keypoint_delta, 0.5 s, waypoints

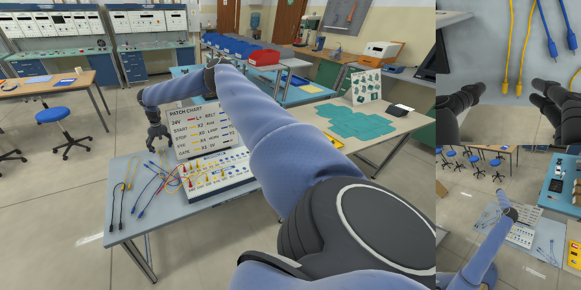R -356 707 871, -5 99 11, -92 0 -39, 80, tips 0 -52 177, 15 51 178, -15 51 178. Base. Head -44 38. Camera 758, 0 62 78, 100 0 0

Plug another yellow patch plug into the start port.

R514515524530489491537512501t500500500i500500500m500500499 B500500500
